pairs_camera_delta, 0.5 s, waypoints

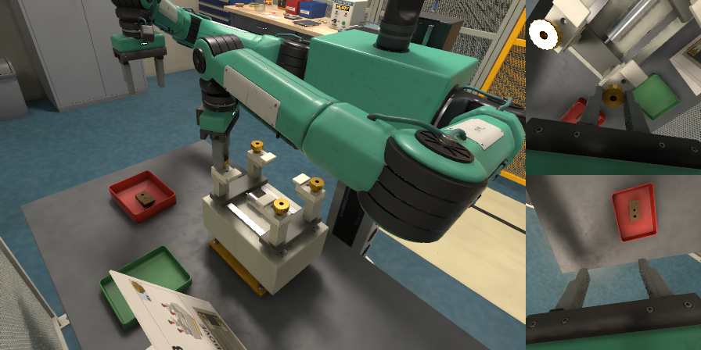R -298 -230 758, -7 79 61, -73 38 -57, 68. L -89 -37 636, -7 79 61, -19 59 -78, 28. Base. Camera 631, 7 -79 -61

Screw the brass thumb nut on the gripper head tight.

R: position x=+0 y=+0 z=+0 | L: position x=+2 y=+0 z=+0 rotation rx=+0.0 ry=-0.3 rz=-0.3 grip=+15 | base forward=+0 left=+0 turn_left=+0.0
